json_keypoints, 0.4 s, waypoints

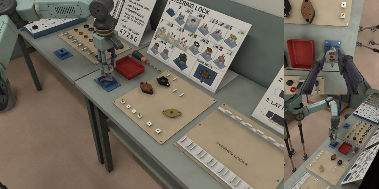R 665 -43 102, 0 0 -100, -100 7 0, 34. Base. Camera 154 -678 682, 55 49 -68, 66 -75 0
{"arm": {"points": [664.4, -42.9, 221.9, 692.0, -45.0, 102.0, 637.9, -41.4, 101.8]}, "base": [0.0, 0.0, 0.000]}

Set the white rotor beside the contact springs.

{"arm": {"points": [674.2, -129.1, 181.9, 696.7, -130.3, 61.9, 651.6, -127.2, 61.9]}, "base": [-0.1, -0.1, 0.000]}
